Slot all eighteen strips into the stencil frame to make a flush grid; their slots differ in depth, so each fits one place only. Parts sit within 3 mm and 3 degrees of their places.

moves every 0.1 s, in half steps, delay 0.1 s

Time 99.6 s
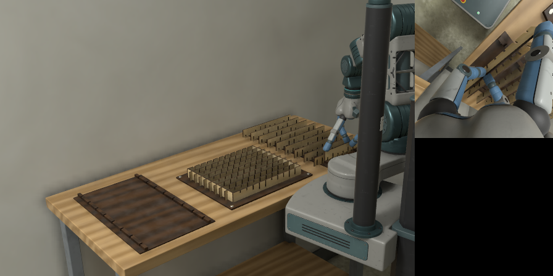C522 R612673672500600500439500579000t500494656i619500643m500509657r381500643e625565614

R415494478500460500500i493500505r507500505
R387500469500446500500
R371502465500438503500
R367502464500436503500
R366500465499436501500
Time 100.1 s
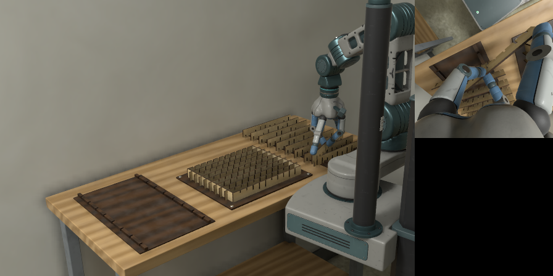C522 R588671666499600501413499549000t500494656i617500644m500509657r383500644e621565615

R364500464499434501500
R366500462500434503500
R366500462500434503500
R366500462499436504500e419512533
R368500465499438504500e417516527
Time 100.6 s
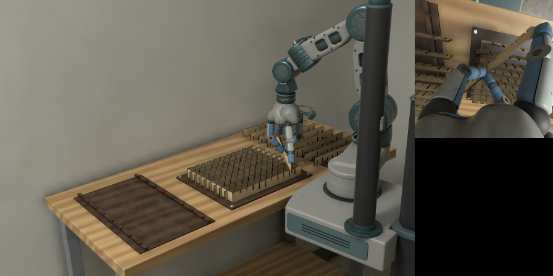C522 R552671656498600500401498489000t500494656i617500644m500509657r383500644e604565625

R378498466500442503500e415516523
R400500473500452503500e424512517
R422502479500462503500e441510511
R453504487500478503500e465508507
R477506494500490503500e482506504
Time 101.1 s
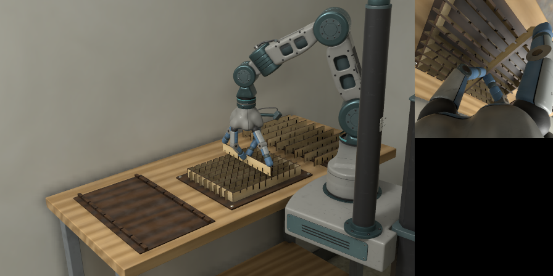C522 R522671648498600498417497444000t500494656i617500644m500509657r383500644e583569631

R493508499e492504503
R500510500e497502503
R501508501500500500500e497502503
R501506501e497502503
Re499500499
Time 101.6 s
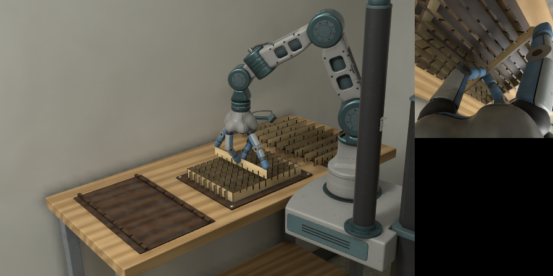C522 R519673648497600498420496440000t500494656i617500644m500509657r383500644e580570631

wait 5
Rt500527480i493500505m500459463r507500505
hold
hold
R500502500
R503506500499500501500
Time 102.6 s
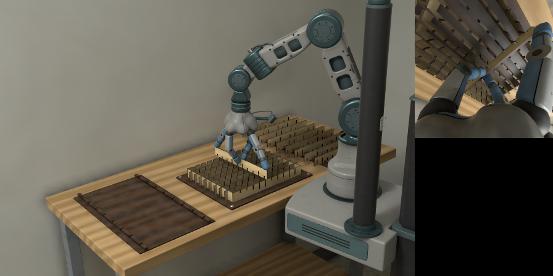C522 R519673648497600498420496440000t500493656i617500644m500509657r383500644e580570632

R503508500
R501508501
R500510500
R500512500
R500510500
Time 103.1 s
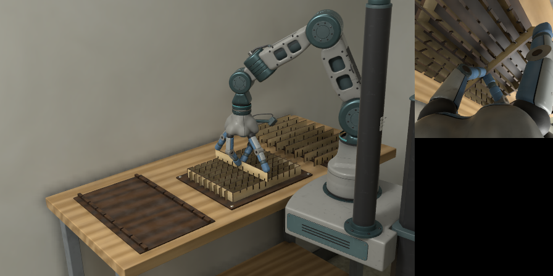C522 R519676648496600497420495440000t500493656i617500644m500509657r383500644e579571632

R500510500
R500512500
R500512500
R500512500
R500510500
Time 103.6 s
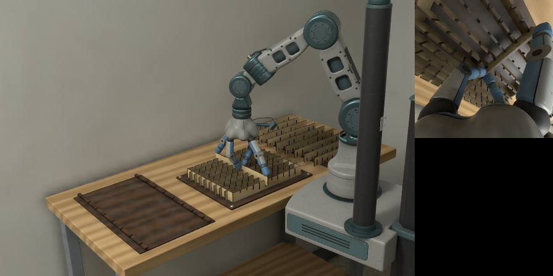C522 R519679648496600497420495440000t500493656i617500644m500509657r383500644e578571632

R500510500m500459462
R500512500
R500512500
R500508500
R500504500
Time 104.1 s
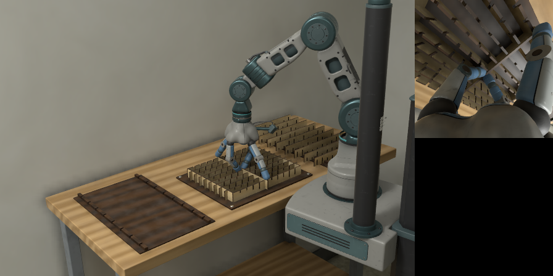C522 R519682648496600497420495440000t500493656i617500644m500509657r383500644e576572633

R500502500
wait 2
Rt500518488i495500503m500470477r505500503
Rt500504498i499500501m500492496r501500501
Rt500498500i501500500m500502500r499500500
R500498500t500497500i500500501m500504500r500500501
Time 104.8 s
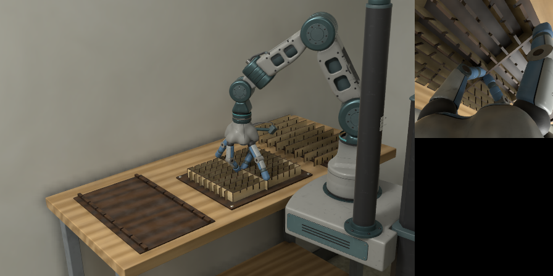C522 R519682648496600497420495440000t500493657i617500644m500510657r383500644e576572633

Rt500493500i500500499m500506500r500500499
Rt500486500i505500496m500512500r495500496
Rt500489500m500509500
Ri504500496m500505500r496500496
Rt500499501
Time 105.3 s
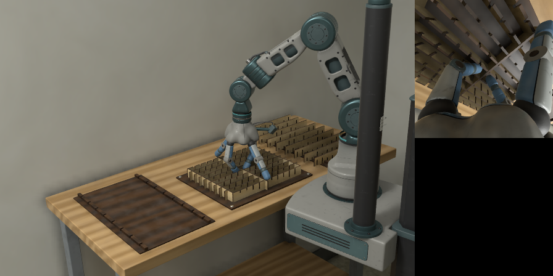C522 R519682648496600497420495440022t500479657i621500641m500521657r379500641e576572633

Rt500500501i502500498r498500498
hold
R500498500
R500492500
R500484500
R501476499
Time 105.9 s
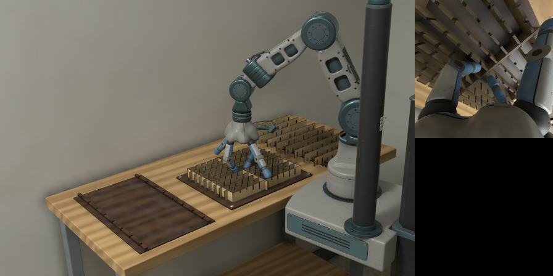C522 R519681648496600497420495440024t500478658i624500638m500522657r376500638e576572633

R504468501500502500500
R516464507500510500500
R544468518499524499500
R575476529500538497500
R605488542501554499500
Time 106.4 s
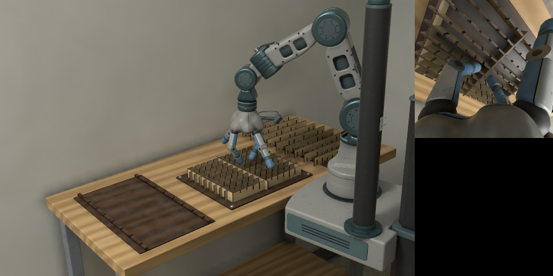C522 R526673650496600497413495450024t500478658i624500638m500522657r376500638e584569631

R626496549501564499500
R635500552500570497500
R633500553499570496500
R633500553499570496500
R635500555500570497500
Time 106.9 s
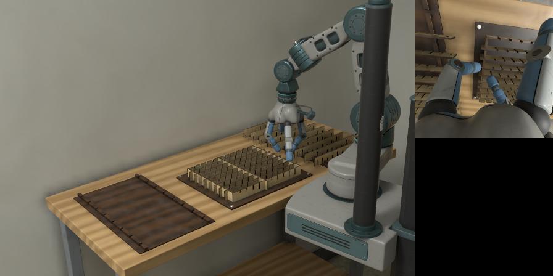C522 R560672664497600500400497509024t500478658i624500638m500522657r376500638e606566626

R636500553500570497500
R632500552499568496500e544504490
R623502549499566496500
R610504542500558497500
R582508534500544497500
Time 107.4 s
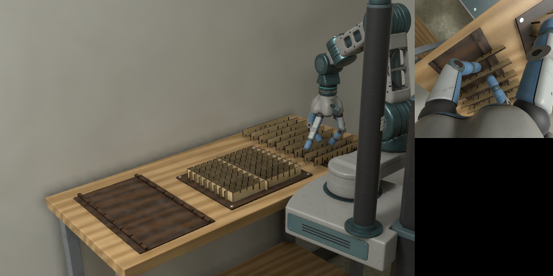C522 R595672677499600500426499567024t500478658i624500638m500522657r376500638e619566622

R554510522500528497500
R528512511501514499500
R511514506501506499500
R503512503
R500508500
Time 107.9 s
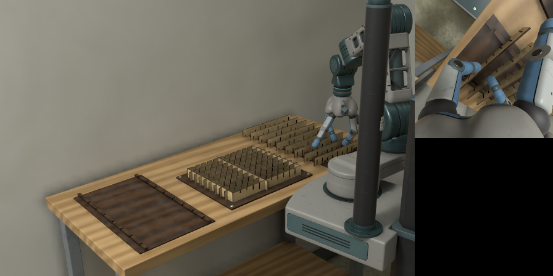C522 R606675681500600500440500580024t500478658i624500638m500522657r376500638e621567625

hold
hold
hold
R500510500t500505500m500496500
R501520499
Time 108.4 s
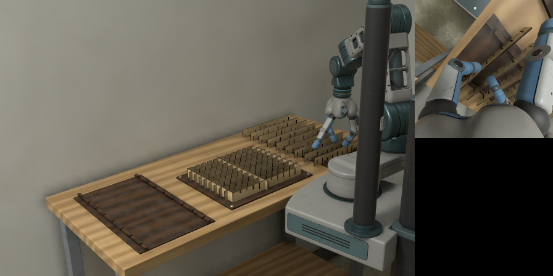C522 R606676681500600500439500580024t500478658i624500638m500522657r376500638e621567626

R500526500t500505500m500496500
R500526500t500506500m500496500
R500520500t500505500m500496500
R500512500t500506500m500496501
Rt500506499m500496500
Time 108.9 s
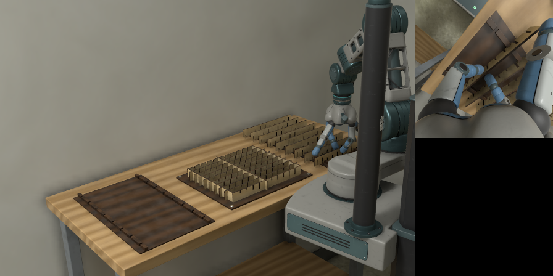C522 R606682681500600500439500580009t500487658i624500638m500515657r376500638e620568629

Rt500506500m500495500
Rm500494500
Rt500505497m500492496
R500490500t500516489i497500502m500475483r503500503
R500476500t500526479i494500505m500462467r506500505
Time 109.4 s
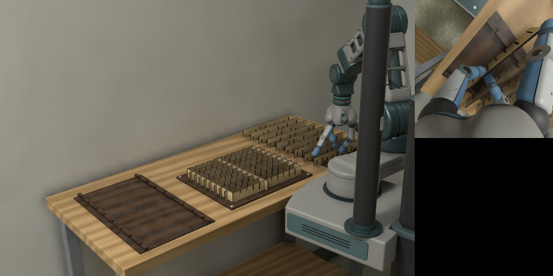C522 R606682681500600500439500580000t500493658i624500638m500511658r376500638e620569630

R499460499t500528477i493500506m500459463r507500506
R497452500i493500505r507500505
R492456497500496500500t500527479i493500505m500460464r507500505
R480468492500490500500i493500505r507500505
R449484478500478500500i493500505r507500505
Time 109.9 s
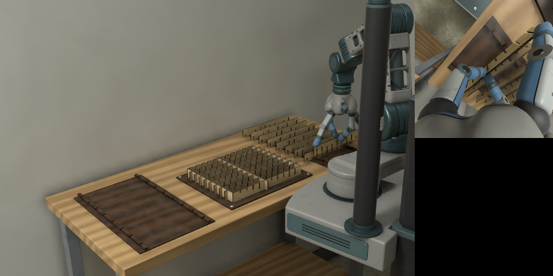C522 R605672680500600500438500578000t500494656i618500643m500510657r382500643e621566623

R419496465499466501500
R394500454499454501500
R380500445501446501500
R374498442501444501500
R374500442500444503500
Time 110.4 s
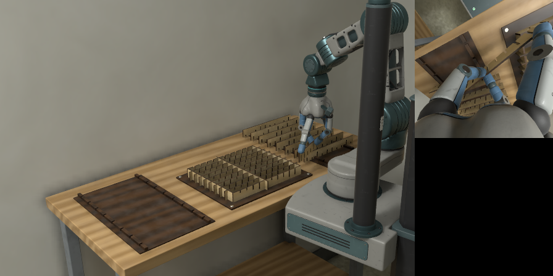C522 R579671669499600501413499549000t500494656i617500643m500510657r383500644e616565621

R374500442499444501500
R374500442499444501500
R373500444500444503500
R373500444499444504500e428510521
R374500442497444503500e419514519
